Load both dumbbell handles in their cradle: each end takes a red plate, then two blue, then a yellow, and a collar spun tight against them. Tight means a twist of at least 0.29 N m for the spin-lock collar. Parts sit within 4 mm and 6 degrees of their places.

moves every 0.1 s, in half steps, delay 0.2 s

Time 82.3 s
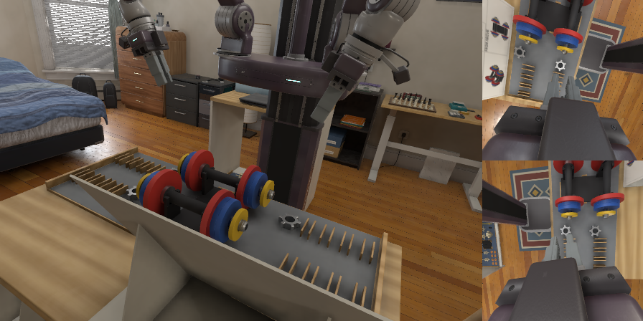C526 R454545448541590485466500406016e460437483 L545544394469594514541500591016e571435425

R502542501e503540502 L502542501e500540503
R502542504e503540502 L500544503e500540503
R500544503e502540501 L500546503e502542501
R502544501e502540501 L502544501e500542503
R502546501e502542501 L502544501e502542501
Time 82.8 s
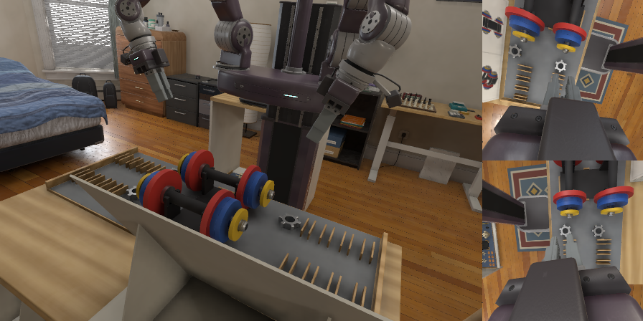C526 R454555448541590485466500406016e461448483 L545555394469594514541500591016e571446425

R502544501e503542502 L502542501e500540503
R502544501e502542501 L500544503e500542503
R502542501e503540502 L500544503e502542504
R500546503e502542501 L502546501e502544501
R500544503e503542502 L502544501e502542504
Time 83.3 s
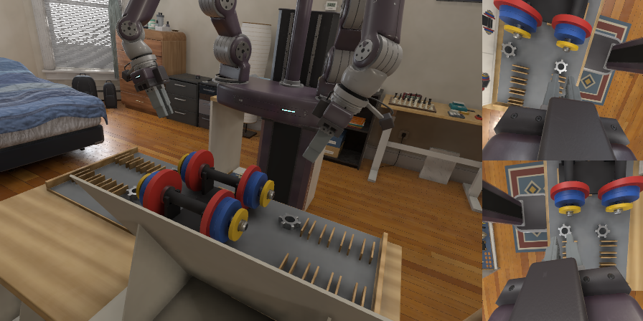C526 R454567447541590485466500406016e461460483 L545566394469594514541500591016e571457426

R502544501e502542501 L502546501e500542503
R502546501e502542501 L500546503e502542501
R502544501e502542501 L500542503e500540503
R500544503e502540501 L502542501e500540503
R500542503e502540501 L502544501e500540503
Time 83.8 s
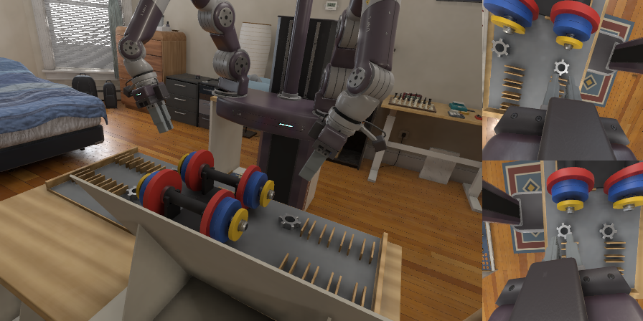C526 R454578448541590485466500406016e461471483 L545578394469594514541500591016e571468426

R502544501e502540501 L502544501e502542501
R502540501e503540502 L500540503e501540506
R502534501e508536506 L502534501e503536510
R499522502e508526506 L502524501e503526510
R502512501e505514504 L502512501e502514507
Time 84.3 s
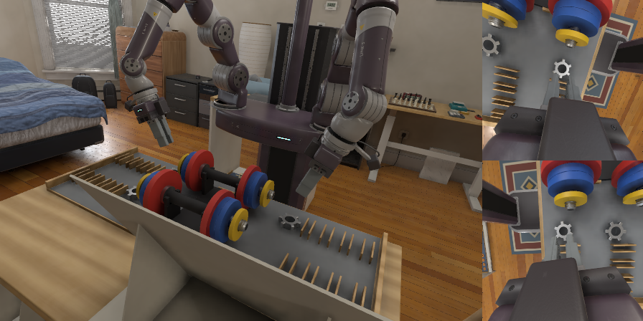C526 R454588448541590485466500406016e461482483 L545588394469594514541500591016e571479426

R502506501
hold
hold
L500504503
hold
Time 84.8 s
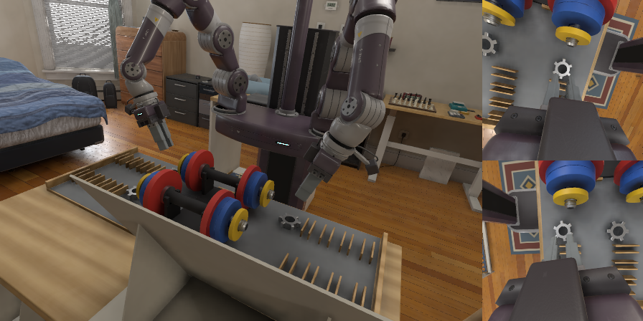C526 R454590448541590485466500406016e461484483 L545589394469594514541500591016e572481427

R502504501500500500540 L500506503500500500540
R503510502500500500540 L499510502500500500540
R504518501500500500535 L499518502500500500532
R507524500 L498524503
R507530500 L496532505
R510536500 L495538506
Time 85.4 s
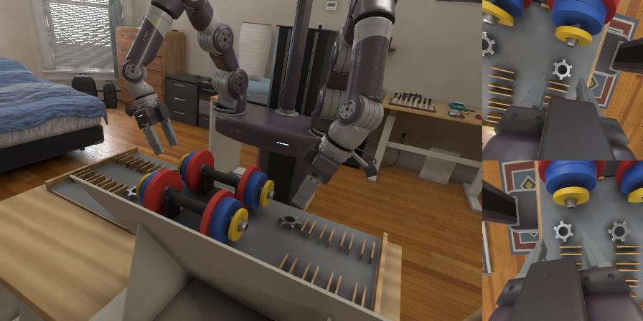C526 R454592447541590485466500406066e460485482 L545592394469594514541500591066e571482425

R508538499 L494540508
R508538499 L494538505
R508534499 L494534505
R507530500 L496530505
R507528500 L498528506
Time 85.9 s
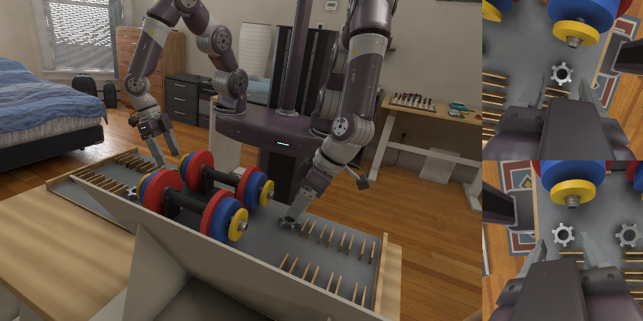C526 R456601447541590485466500406066e457490478 L543601395469594514541500591066e568487419

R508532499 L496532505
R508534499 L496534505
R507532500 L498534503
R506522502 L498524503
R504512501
